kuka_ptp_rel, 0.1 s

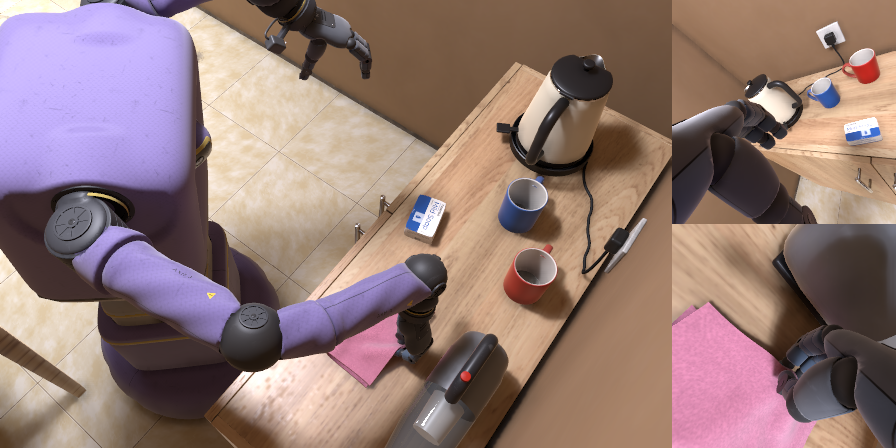R joints 106 43 -115 72 91 -89 77, 550 -379 38, -52 22 -82, 44 -76 -48, 0, tips 22 54 94, 26 66 107, 7 66 107. L joints 113 5 -62 92 66 -115 76, 485 -12 347, 0 0 -100, -100 0 0, 83, tips 17 11 104, 26 -92 107, 7 -92 107. Torso joints 289. Camera 419 -729 1081, 4 50 -87, 99 -11 -2

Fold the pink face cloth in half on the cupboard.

R: PTP_REL {A1 -0.10, A2 -0.12, A3 0.02, A4 -0.35, A5 0.00, A6 0.05, A7 -0.21}
